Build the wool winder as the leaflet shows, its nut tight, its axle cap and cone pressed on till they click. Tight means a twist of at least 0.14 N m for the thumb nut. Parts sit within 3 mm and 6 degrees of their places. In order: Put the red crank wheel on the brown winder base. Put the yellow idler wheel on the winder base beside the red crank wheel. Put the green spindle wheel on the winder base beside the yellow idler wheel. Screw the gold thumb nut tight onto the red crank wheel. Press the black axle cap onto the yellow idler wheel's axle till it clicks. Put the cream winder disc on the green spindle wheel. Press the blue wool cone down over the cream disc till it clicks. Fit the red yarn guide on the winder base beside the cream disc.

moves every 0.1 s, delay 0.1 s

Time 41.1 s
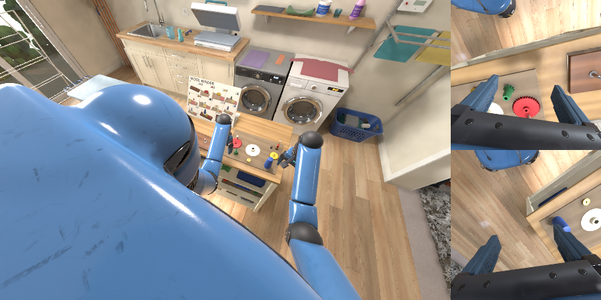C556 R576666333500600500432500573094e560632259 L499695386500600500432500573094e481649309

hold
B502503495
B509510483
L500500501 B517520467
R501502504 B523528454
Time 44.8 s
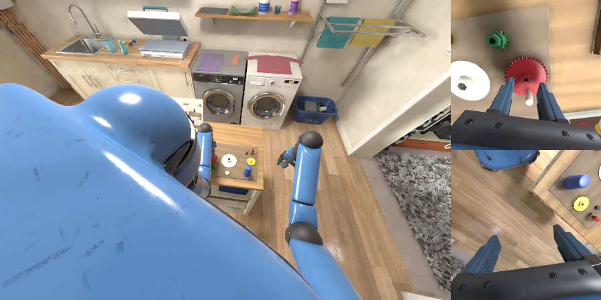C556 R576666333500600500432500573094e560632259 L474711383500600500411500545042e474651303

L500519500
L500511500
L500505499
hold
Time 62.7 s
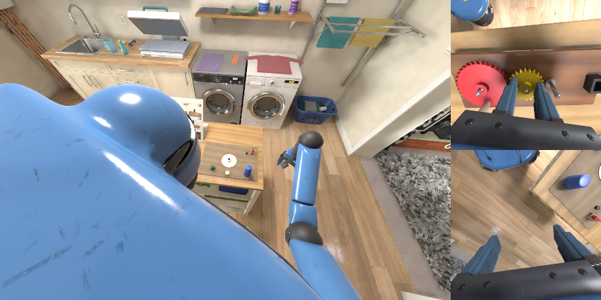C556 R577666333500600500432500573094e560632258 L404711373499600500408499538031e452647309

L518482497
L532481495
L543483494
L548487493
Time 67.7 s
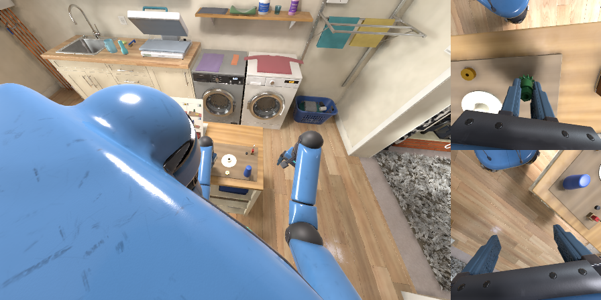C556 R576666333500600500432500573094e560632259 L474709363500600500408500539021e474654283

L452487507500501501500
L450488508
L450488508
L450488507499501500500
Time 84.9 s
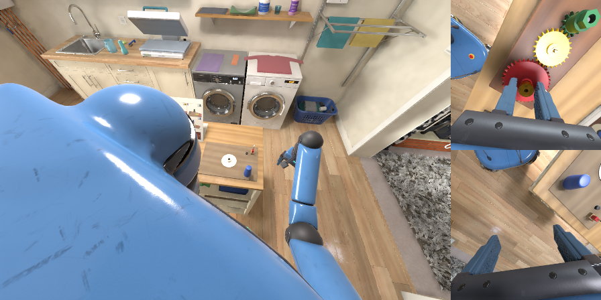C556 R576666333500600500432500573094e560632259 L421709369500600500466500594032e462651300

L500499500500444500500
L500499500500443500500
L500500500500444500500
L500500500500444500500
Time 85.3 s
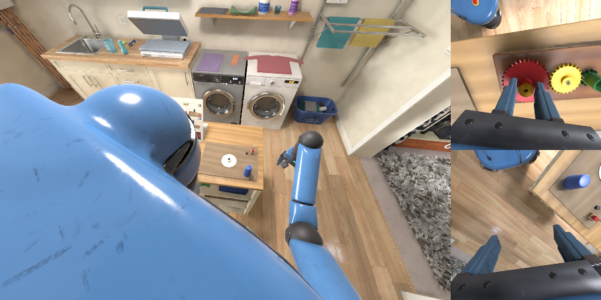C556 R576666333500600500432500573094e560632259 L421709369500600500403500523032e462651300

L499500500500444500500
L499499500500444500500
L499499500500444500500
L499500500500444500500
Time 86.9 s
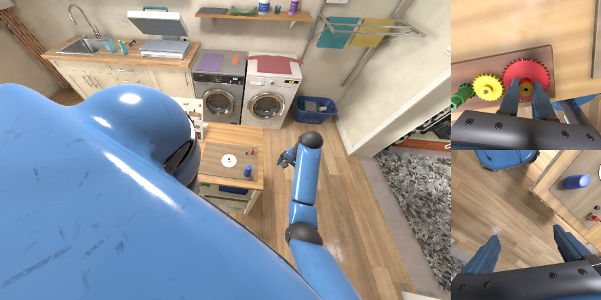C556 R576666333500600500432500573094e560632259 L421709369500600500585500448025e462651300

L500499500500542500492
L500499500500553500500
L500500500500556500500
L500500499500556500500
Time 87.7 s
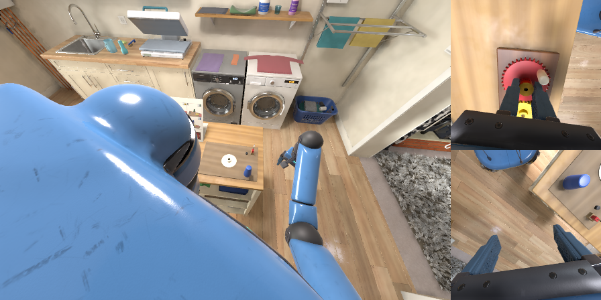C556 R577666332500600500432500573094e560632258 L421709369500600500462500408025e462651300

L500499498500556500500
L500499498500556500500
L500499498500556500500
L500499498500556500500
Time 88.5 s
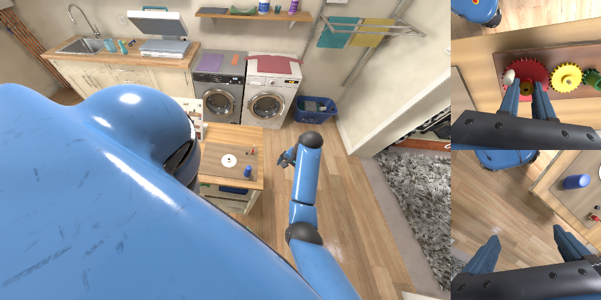C556 R576666332500600500432500573094e560632258 L421709369500600501421500562025e462651300

L499500498500556501500
L499500498500556500500
L498500498500554500500
L498500499500536501500
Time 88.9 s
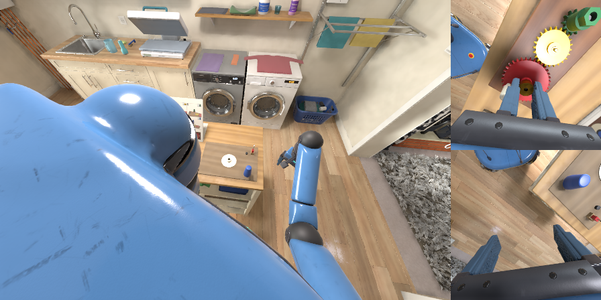C556 R576666332500600500432500573094e560632258 L422709369501600500496500600025e462651300

L498500499500514501500
hold
hold
L499500500500500500500
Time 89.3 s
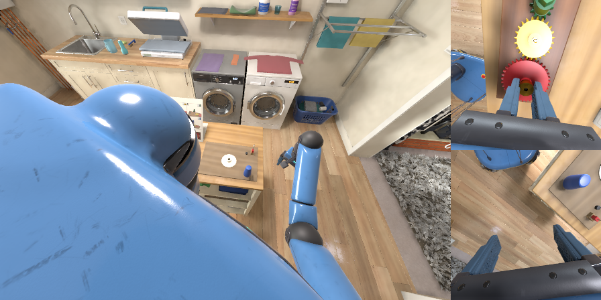C556 R576666333500600500432500573094e560632258 L422709369501600500519500598025e462651300

hold
hold
hold
L500500500500500500500
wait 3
L499500500500500500515
L500500500500500500508
hold
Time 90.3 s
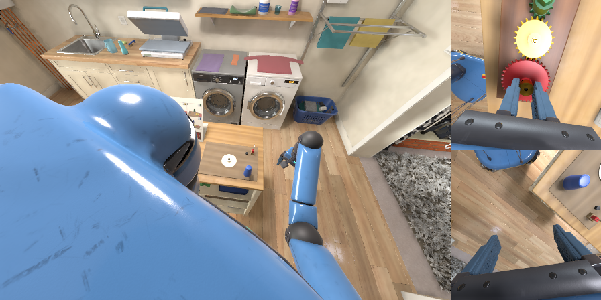C556 R576666333500600500432500573094e560632259 L422709370501600500520500598025e462651301

hold
hold
hold
L500499500500497500500
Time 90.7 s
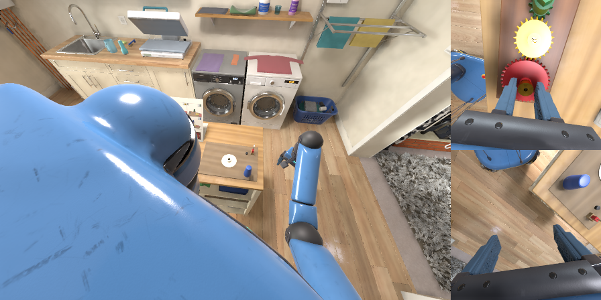C556 R577666333500600500432500573094e560632258 L422709370500600500519500598033e462651300

L499499499500479500500
L499499499500459501500
L499500499500449500500
L500500500500446500500
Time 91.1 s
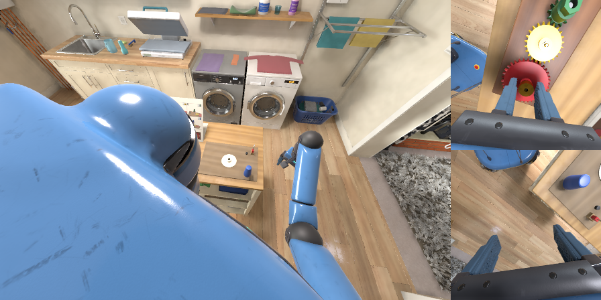C556 R576666333500600500432500573094e560632259 L422709369500600500477500597033e462651300

L500500500500445500500
L500500500500444500500
L500500500500444500500
L500499500500443500500
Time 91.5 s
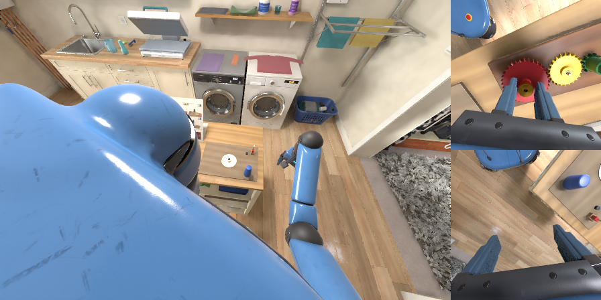C556 R576666333500600500432500573094e560632259 L421709369500600500417500556033e462651300

L500499500500443500500
L500500500500444500500
L500500500500444500500
L500499500500444500500
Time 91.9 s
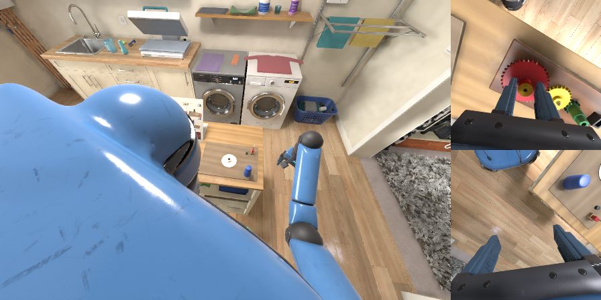C556 R576666333500600500432500573094e560632259 L421709369499600500404499472033e462651300

L500499500500444500500
L500500500500444500500
L500500500501443500500
L500500500501444500500
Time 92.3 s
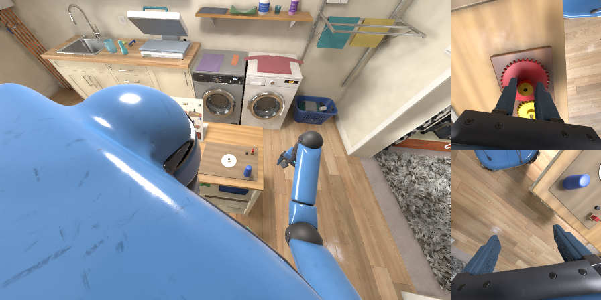C556 R576666333500600500432500573094e560632259 L421709369500600499459499409033e462651301

L500500500500444500500
L500500500500444500500
L500500500500444500500
L500500500500444500486
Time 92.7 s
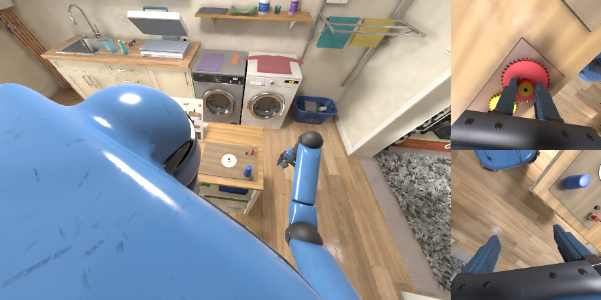C556 R576666333500600500432500573094e560632259 L422709369500600500553500415033e462651300

L500500500500461500500
L500499499500484500500
hold
hold
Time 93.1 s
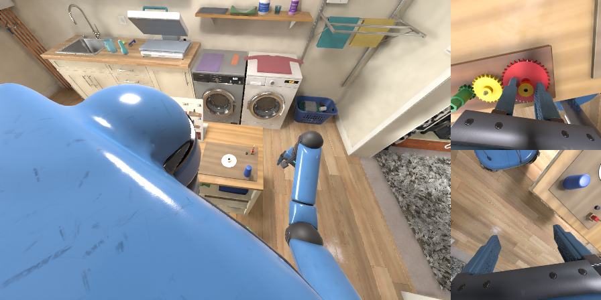C556 R576666333500600500432500573094e560632258 L422709369500600500585500448025e462651300

L500500500
L500500500500501500500
L500500500500517500492
L500500500500541500500
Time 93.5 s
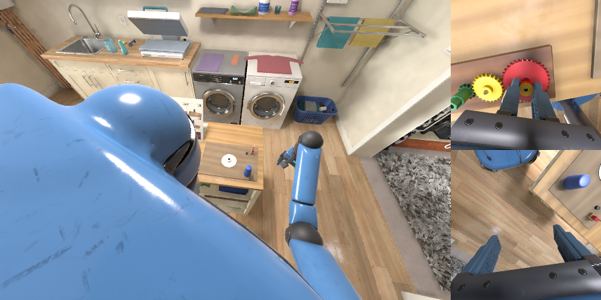C556 R576666333500600500432500573094e560632259 L422709369500600500579500439024e462651301

L500500499500553500500
L500500499500556500500
L500500499500556500500
L500500499500556500500
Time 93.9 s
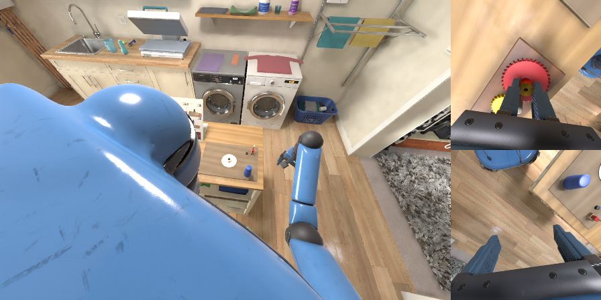C556 R576666332500600500432500573094e560632258 L422709369500600500517500402024e462651300

L500500499500556500500
L500500499500556500500
L500500499500556500500
L500500499500556500500
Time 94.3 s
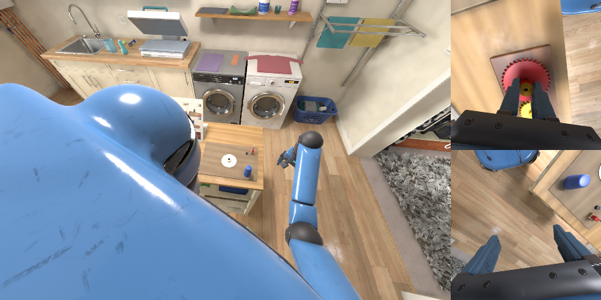C556 R576666332500600500432500573094e560632258 L421709369500600500436500423024e462651300

L500500499500556500500
L500500499500557500500
L500500499500556500500
L500500499499556500500
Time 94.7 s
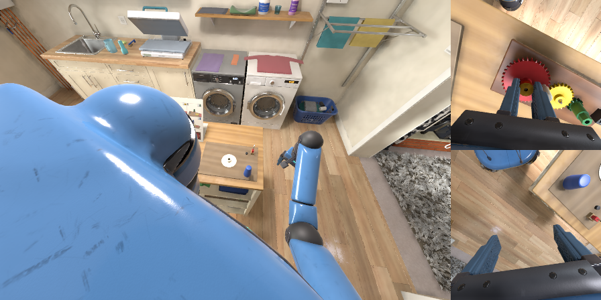C556 R576666332500600500432500573094e560632258 L421709369500600501400500510024e462651300

L500500499499556500500
L500500499500556500500
L499500499500557500500
L499500499500557500500
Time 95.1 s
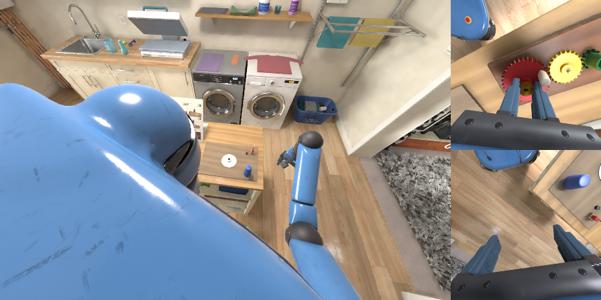C556 R576666333500600500432500573094e560632258 L422709369500600500434500575024e462651300

L499500499500556500500
L499500499500555500500
L499500499500539500500
L499500499500516500500
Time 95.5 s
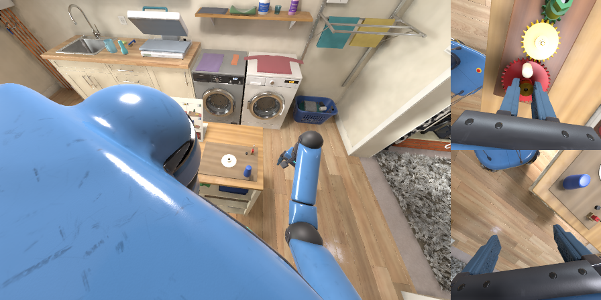C556 R576666333500600500432500573094e560632258 L421709369500600500515500599024e462651300

hold
hold
L499500499500500500515
L499500499500500500509
hold
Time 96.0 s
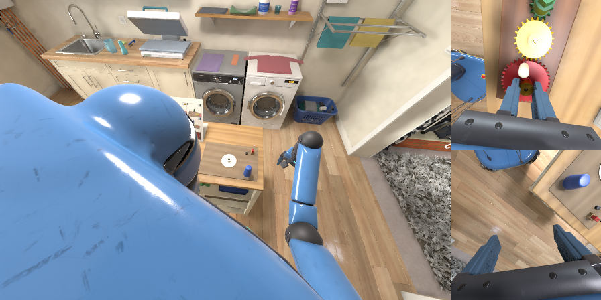C556 R576666333500600500432500573094e560632258 L421709369500600500519500598024e462651300

hold
hold
hold
L500499501500492500500
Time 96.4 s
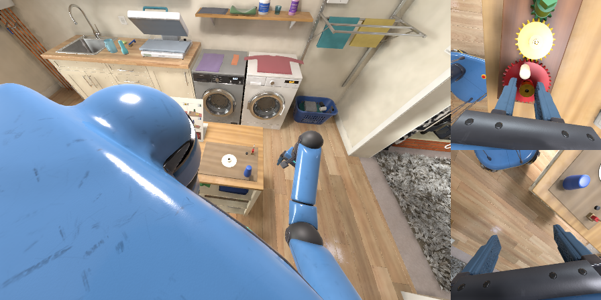C556 R577666333500600500432500573094e560632259 L421709369500600500519500598033e462651300

L500499500500471500500
L500500500500452500500
L500500500500445500500
L500500500500444500500
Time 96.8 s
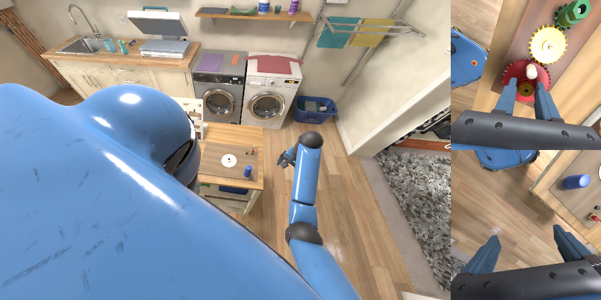C556 R576666333500600500432500573094e560632258 L421709369500600500477500597033e462651300

L501500500500444500500
L501499500500444500500
L500499499500444500500
L499500499500444500500
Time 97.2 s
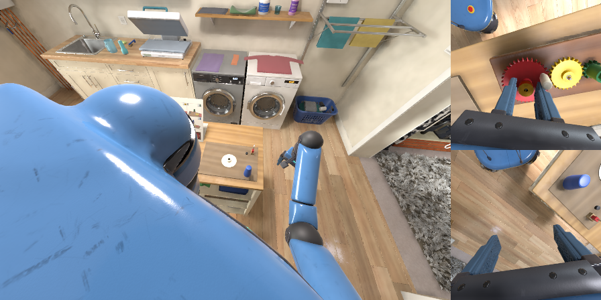C556 R576666333500600500432500573094e560632259 L422709369500600500411500546033e462651300

L499500500500444500500
L500499500500444500500
L500499500500444500500
L500500499500444500500
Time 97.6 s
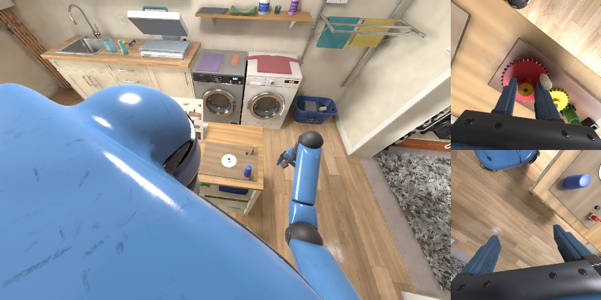C556 R576666333500600500432500573094e560632259 L422709369499600500412499452033e462651300

L500500499500443500500
L500500500500443500500
L500500500500444500500
L500500500501444500500
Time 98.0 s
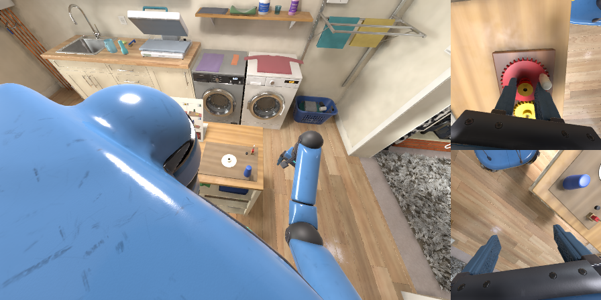C556 R576666333500600500432500573094e560632259 L421709369499600499470499405033e462651300

L500500500501444500500
L500499499500444500500
L500499499500444500500
L500500500500451500485
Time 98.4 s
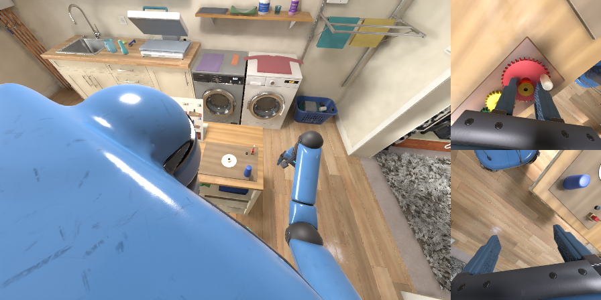C556 R576666333500600500432500573094e560632259 L422709369500600499562500421033e462651300

L500500500500473500500
L500500500500492500500
hold
hold
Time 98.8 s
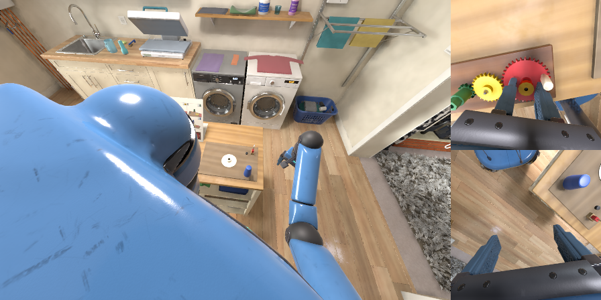C556 R576666333500600500432500573094e560632259 L421709369500600499585500448033e462651300

hold
L500500500500507500500
L500500500500529500492
L500500500500548500500
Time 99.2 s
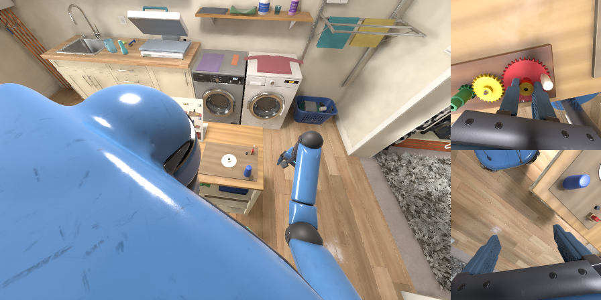C556 R576666333500600500432500573094e560632259 L421709369500600499579500439025e462651300

L501500500500555500500
L501500500500556500500
L501500499500556499500
L501500499500556499500
